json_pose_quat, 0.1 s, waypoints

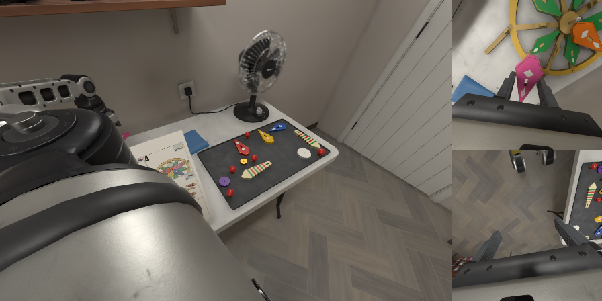R 384 -121 1139, 0 0 -100, 0 100 0, 110. L 76 672 858, 0 0 -100, -42 91 0, 44. Base. Head 49 46. Camera 93 60 1267, 46 52 -72, 75 -66 0
{"right": {"position": [0.384, -0.121, 1.139], "rotation": [0.000, 0.000, -1.000, 0.000], "gripper": 0.110}, "left": {"position": [0.076, 0.672, 0.858], "rotation": [0.001, 0.217, -0.976, 0.000], "gripper": 0.044}, "base": [0.000, 0.000, 0.000], "head": [0.849, 0.800]}

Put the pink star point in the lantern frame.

{"right": {"position": [0.384, -0.121, 1.138]}, "left": {"position": [0.040, 0.691, 0.858], "rotation": [0.001, 0.216, -0.976, 0.000], "gripper": 0.034}, "head": [0.848, 0.800]}
